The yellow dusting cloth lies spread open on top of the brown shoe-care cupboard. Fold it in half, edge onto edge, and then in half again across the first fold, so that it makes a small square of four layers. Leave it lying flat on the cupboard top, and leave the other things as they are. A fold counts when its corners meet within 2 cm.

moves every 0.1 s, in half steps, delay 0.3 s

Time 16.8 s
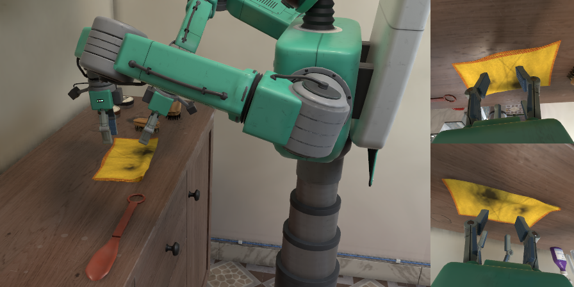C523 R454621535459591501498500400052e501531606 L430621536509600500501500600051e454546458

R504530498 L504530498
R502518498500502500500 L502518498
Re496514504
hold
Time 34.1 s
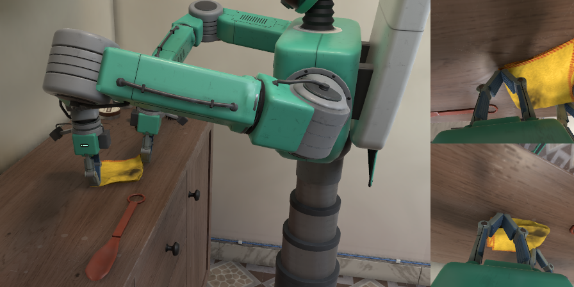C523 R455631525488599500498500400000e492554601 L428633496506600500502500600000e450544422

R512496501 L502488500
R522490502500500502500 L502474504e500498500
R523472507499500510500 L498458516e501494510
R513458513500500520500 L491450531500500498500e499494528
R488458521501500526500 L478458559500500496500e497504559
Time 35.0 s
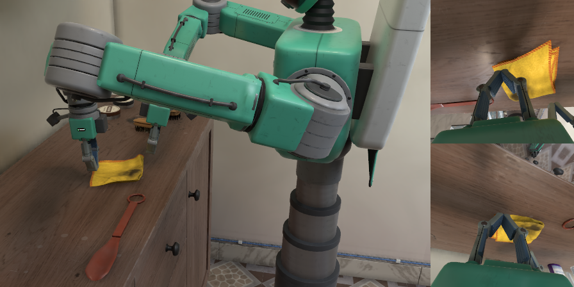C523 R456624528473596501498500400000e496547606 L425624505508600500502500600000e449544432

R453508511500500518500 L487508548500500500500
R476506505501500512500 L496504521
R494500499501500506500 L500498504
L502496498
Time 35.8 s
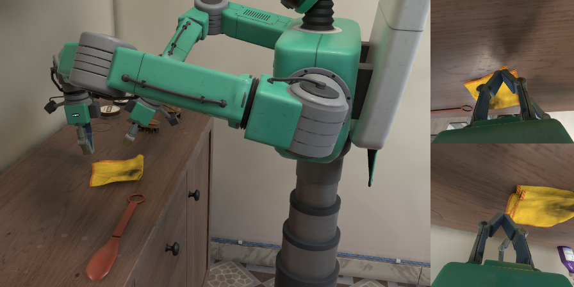C523 R441625534453588501498500400000e496550608 L418625523510599500502500600000e451550450

R512514448 L502498498502500496500
R520518462 L502496498502500496500
R530514481e493518491 L502496500500500496500
R540506494 L502496500499500494500
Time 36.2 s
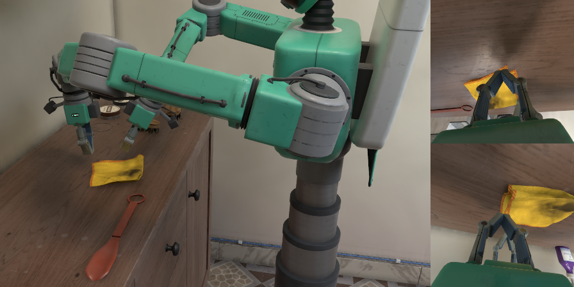C523 R441626529453588501498500400000e494550603 L418625524512599499502500600000e451551450

R542498501 L502498500499500494500
R542498499 L502498500501500494500
R536498498 L502496500501500494500
R530498499 L502496500500500496500
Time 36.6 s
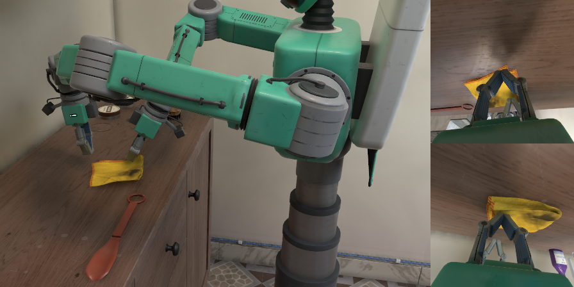C523 R448629524453588501498500400000e492552600 L418625523516599500502500600000e451553451

R518498500 L506498499500500496500
R506494501 L512498499500500496500
R495476507e505496509 L516498498500500496500
R483456514e510486517 L516496498500500496500
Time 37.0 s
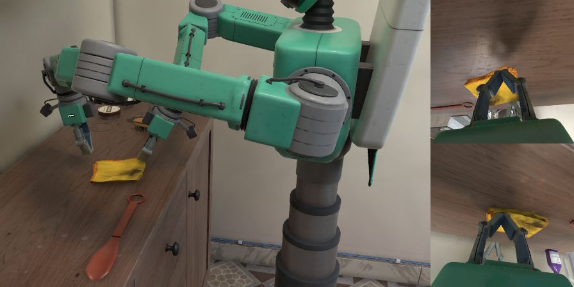C523 R454629524453588501498500400000e493551601 L418625523519598500502500600000e451554452

R467460530 L516496498500500496500
R450478542 L516496496500500496500
R444504543 L514498496500500496500
R449516532e504522518 L512498499500500496500
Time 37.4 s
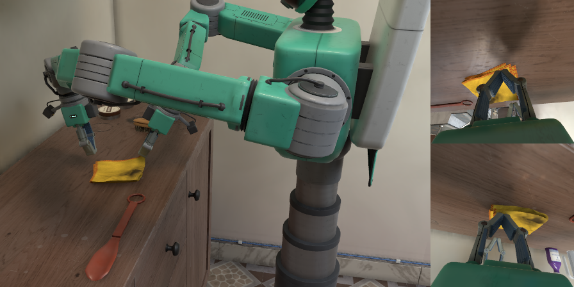C523 R453625525453588501498500400000e494549602 L420626523523597500502500600000e451554452

R470514518
hold
hold
hold
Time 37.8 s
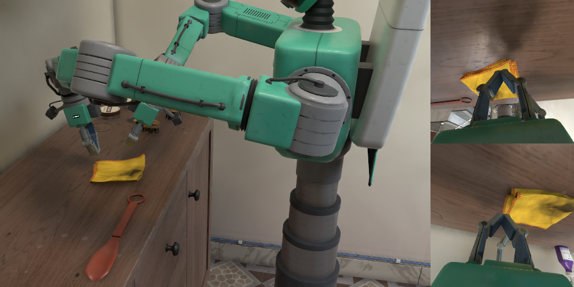C523 R441626534453588501498500400000e496550608 L423626523526597499502500600000e451554451

hold
hold
hold
L502496496
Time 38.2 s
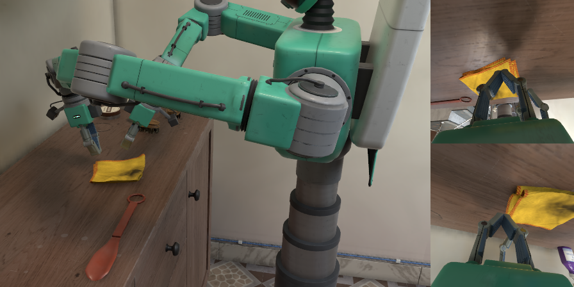C523 R441626534453588501498500400000e496550608 L423626523526597499502500600000e451554451

hold
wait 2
R496514496 L504510498501500488500
R489530493 L504524498500500480500
R489534495 L500530498500500480500
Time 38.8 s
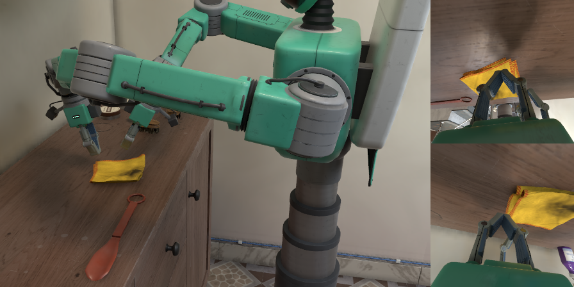C523 R441626534453588501498500400000e496550608 L423625523526597499502500600000e450554451

R492524497 L500524498500500486500
R498512496 L504518500
R502506498 L504514498
R502502500 L502506498500500500500
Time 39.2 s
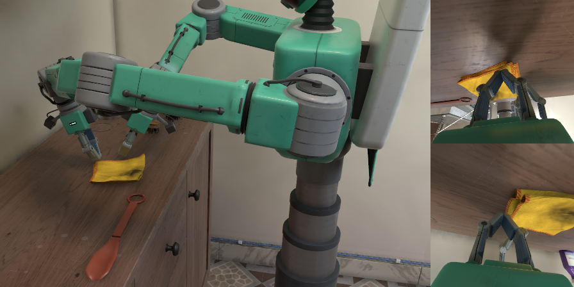C523 R439631533453588501498500400000e495553606 L423630523536593499502500600000e451560454

L502500500
L505500507
L508500513
L510500517
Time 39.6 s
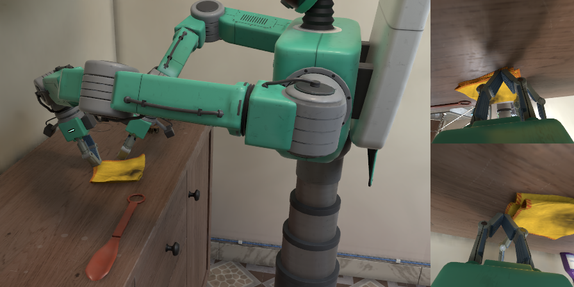C523 R438633533453588501498500400000e494554605 L423633523539592499502500600000e451563456

L510500515
L507500509
hold
hold
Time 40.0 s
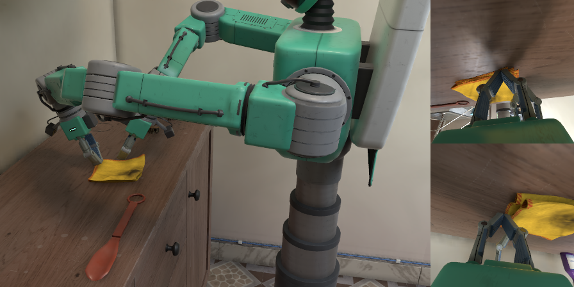C523 R438633533453588501498500400000e494555605 L424633525539592499502500600000e452564459

hold
R502500500
hold
R498500500
R492500499
R490500499
R490500499
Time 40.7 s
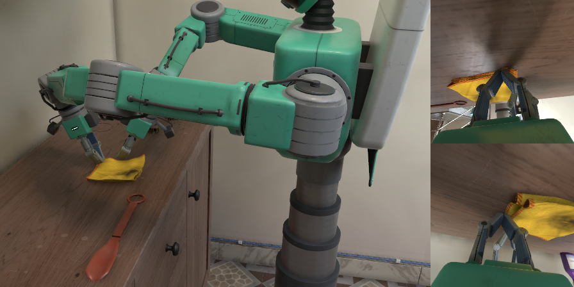C523 R438634533453588501498500400000e494555605 L424633526539592499502500600000e453564460

hold
hold
hold
hold
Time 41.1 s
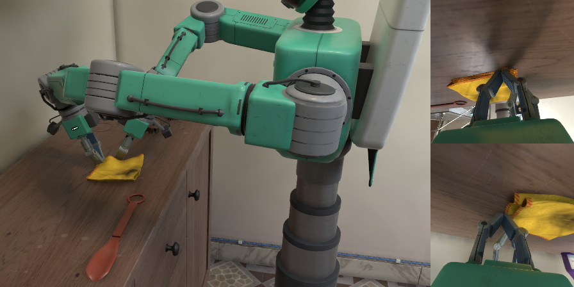C523 R436634533453588501498500400000e494555604 L424633526539592499502500600000e453564460

L504490500
R500498498 L502478498
R502486498500500498500e500500500 L497462492500500502500
R506470497500500496500e502492502 L494454487500500504500
R515456488501500490500e502482498 L494454479501500508500
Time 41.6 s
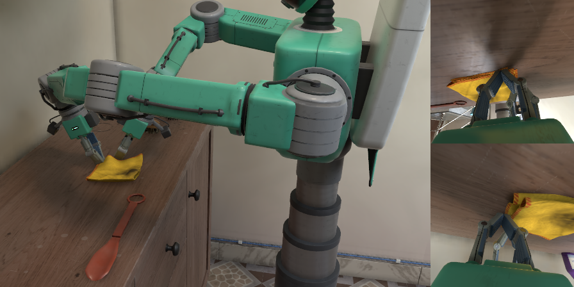C523 R436634533453588501498500400000e494555604 L424633526539592499502500600000e453564460

R524456477500500484500 L491460473499500512500
R525468469500500480500 L489470471500500516500e492476467
R524484467500500478500 L489478475500500518500
R516494478500500486500 L494486485
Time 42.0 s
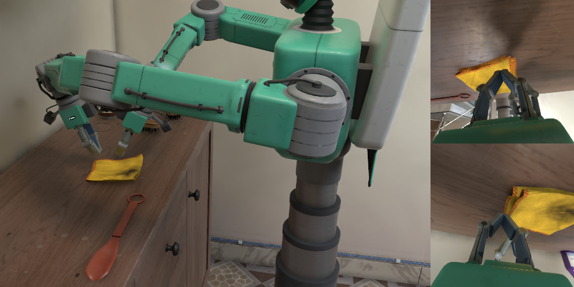C523 R437629532456590501498500400000e494552604 L423625524536593499502500600000e451558456

L499494494500500504500
L502498500
R502498502
hold
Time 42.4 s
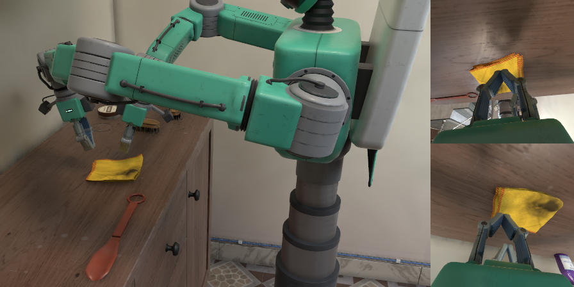C523 R441625526469595501498500400000e493550600 L420620519526597499503500600000e450552448

hold
R512498503499500494500 L513506527499500494500
R523500503499500488500 L526518551499500488500
R525500505500500484500 L539532564498500484500
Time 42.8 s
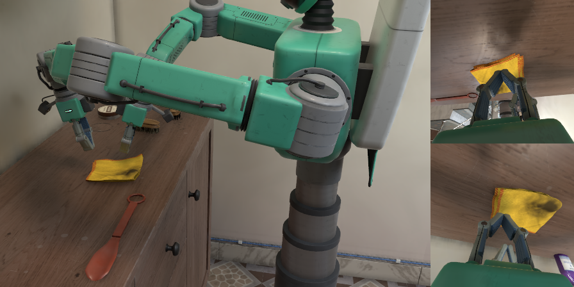C523 R441625526469595501498500400000e493550600 L420621519526597500502500600000e450552448

R523502505500500484500 L541538558500500486500
R514502502499500488500 L535538538501500488500
R508502501499500492500 L524532519501500492500
R506502499 L515526506
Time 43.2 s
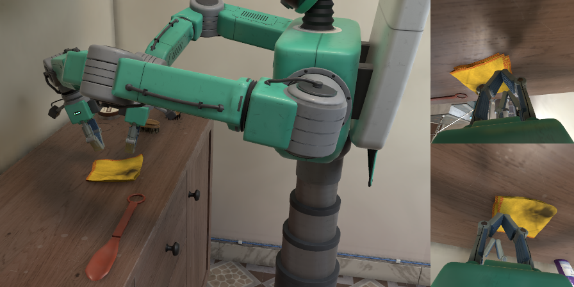C523 R446625527479598501498500400000e493550600 L426627531536593499502500600000e453559461

R506504497 L506518501
R506508497 L504508498
R506512499e496518496
R510516499e498518502
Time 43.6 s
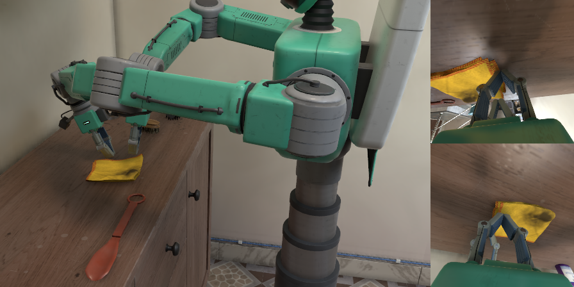C523 R447627527482598500498500400000e493551601 L429633534539592499502500600000e454564465

R514518498e498518502
R514516498
R512514501
R510512501
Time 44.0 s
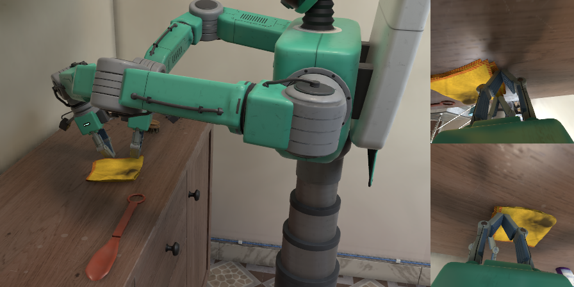C523 R448630527482598500498500400000e492553601 L429633534539592499502500600000e454564465

R506508499
R502502498
R502500498
hold
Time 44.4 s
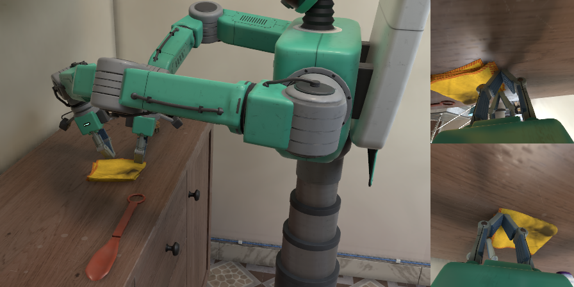C523 R450633527482598500498500400000e492555601 L429633534539592499502500600000e454564465

hold
R506500499
R512500499
R516500500
R514500500
R510500501
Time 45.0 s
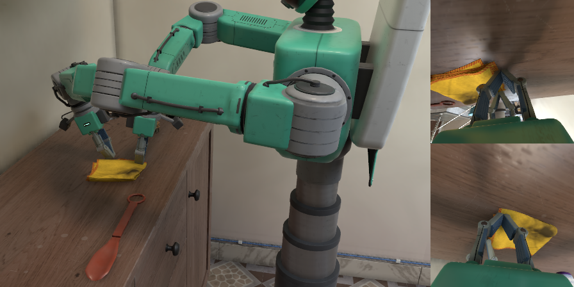C523 R451633527482598500498500400000e492555601 L429633534539592499502500600000e454564465

hold
hold
hold
R496500500
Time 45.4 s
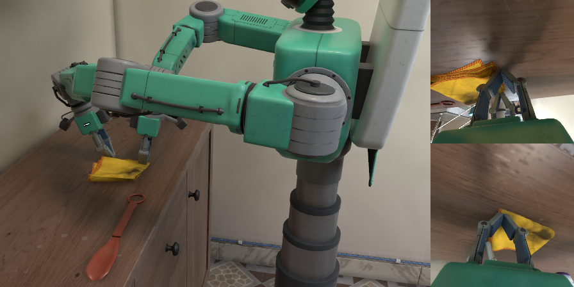C523 R453634527482598500498500400000e493554602 L429633534539592499502500600000e454564465

R490500499
R488500499
R488500497 L502498498
L502490498
L499478494
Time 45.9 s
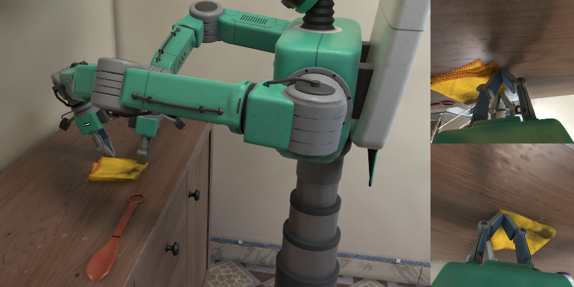C523 R451634527482598500498500400000e493554602 L429633534539592499502500600000e454564465

L494462481
L488454463e488482467
L484466445
L485486437
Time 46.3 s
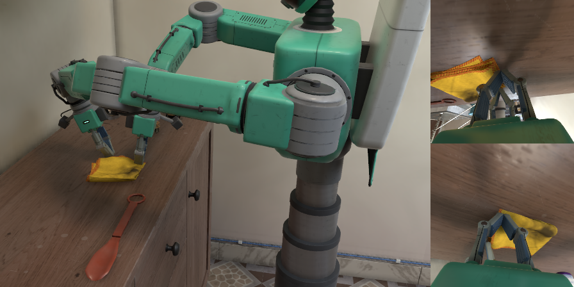C523 R450634527482598500498500400000e492555601 L429631533539592499503500600000e454563464

L490500447
L496506460
L500504478
L501500492
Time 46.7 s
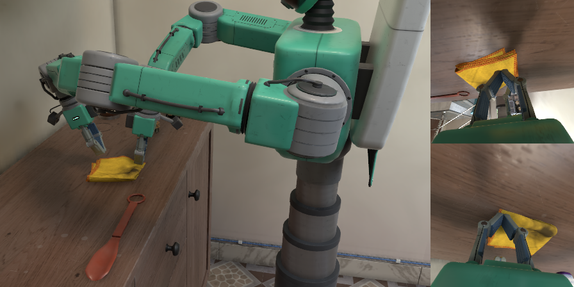C523 R450634527482598500498500400000e492555601 L425626521539592500502500600000e450558452

hold
hold
L500506480
L496514462
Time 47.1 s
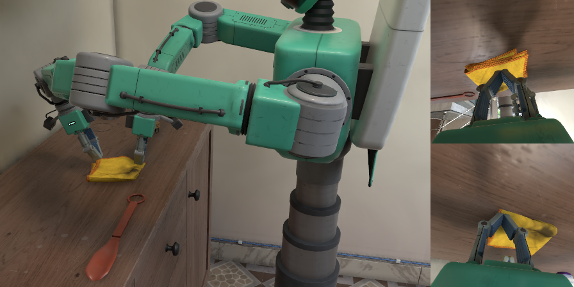C523 R450634527482598500498500400000e492555601 L425627519539592499502500600000e450558449

L496518460
L497520474
L500518486
L501514492
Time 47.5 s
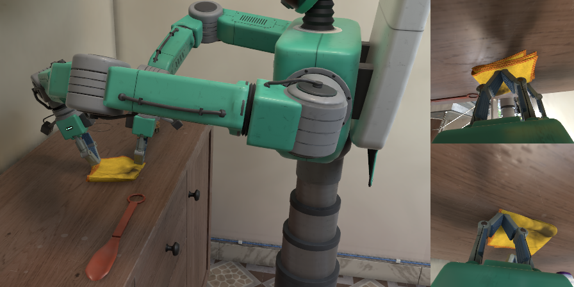C523 R450634527482598500498500400000e492555601 L424629514539592499502500600000e449558446

L504506496
L502502498
R498500500 L499500492
R496500500 L498500486e497514494
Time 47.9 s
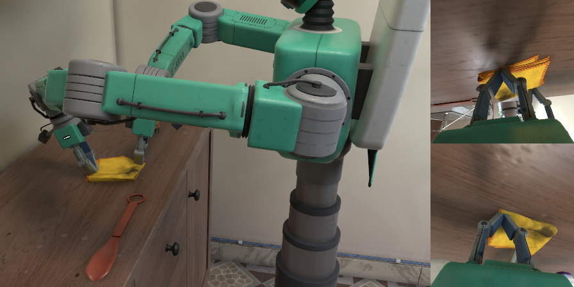C523 R450634527482598500498500400000e492555601 L424633511539592499502500600000e448560443

R494500501 L498500482
R494500501 L498500484
R496500500 L499500488
Re498514498
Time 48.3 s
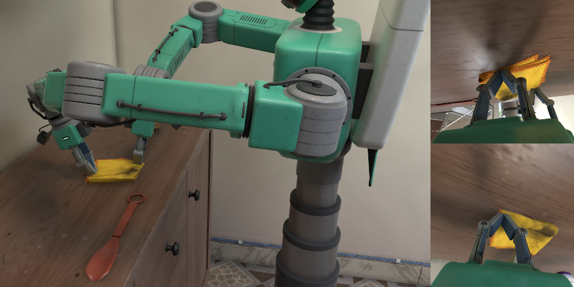C523 R449634527482598500498500400000e492555601 L423633509539592500502499600000e448560442

hold
hold
R502486500
R502470502500496500500
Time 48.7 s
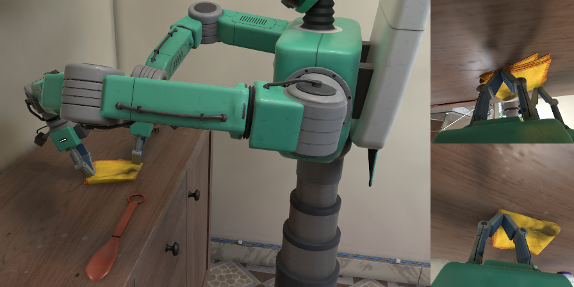C523 R449634527482598500498500400000e492555601 L422633508539592500502499600000e448561440

R498452504496482504500
R493444511493466509500
R484446522489454511500e526496555
R473456531485446514500e531512565
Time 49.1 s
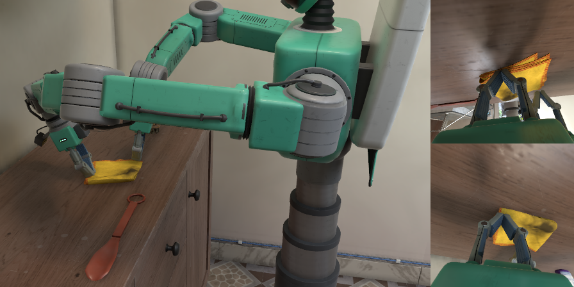C523 R449630527482598499500500400000e492554601 L422633507539592500502500600000e448561440

R464474534485442514500e529526559
R451484532486442516500e521534544
R442494523486442516500e511542527
R439502511486442516500e501552510
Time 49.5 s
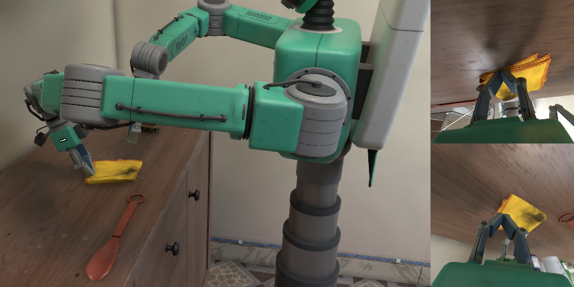C523 R443620533476595481540492409000e499553615 L422633507539592499502500600000e448561439

R437508497486440516500e489558489
R440512483486440516500e481562472
R444514470486442516500e473562455
R452518463486442516500e471562443
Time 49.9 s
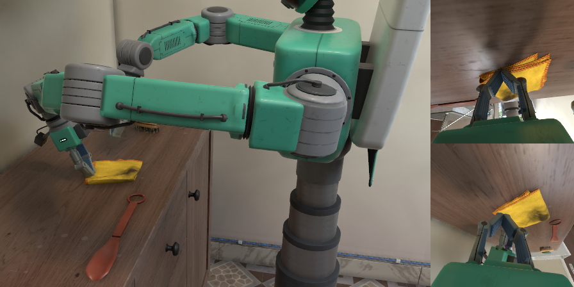C523 R432620536478590464571490431000e501559618 L422633507539592499502500600000e448561439

R463520458486442516500e470554435
R473520459488446515500e474546432
R484518464489456513500e479538438
R489516473491468511500e486532449
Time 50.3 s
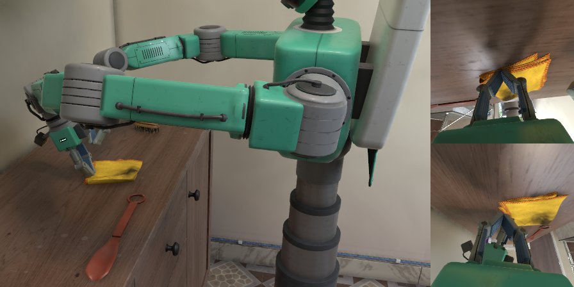C523 R420624530488584446594493468000e496572610 L422633507539592499502500600000e448560439

R496508486497482506500
hold
R502496500500500502500
hold
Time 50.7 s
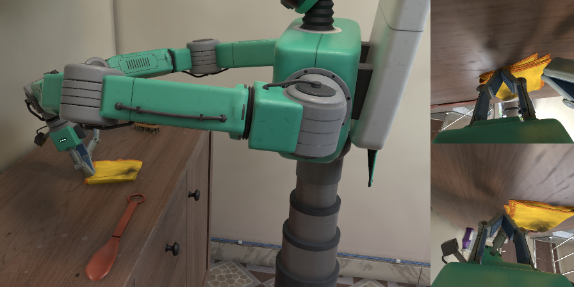C523 R416628524499579438600499497000e492580599 L422633507539592499502500600000e448561439

hold
R503512488
R503524477
R504528479
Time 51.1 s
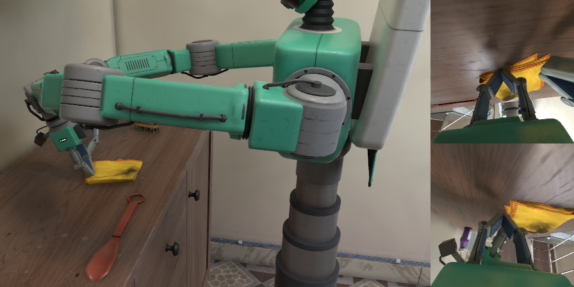C523 R416628524499579438600500498000e492580598 L422633507539592499502500600000e448560439

R501520492
hold
hold
L503500492
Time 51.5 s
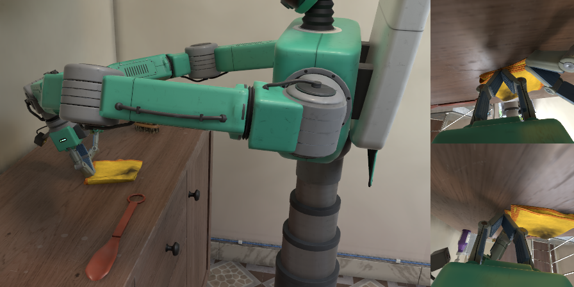C523 R416633520499579439600500498000e491582595 L422633507539592499502500600000e448560439

L502500486
L502500480
L502500480
L502500486
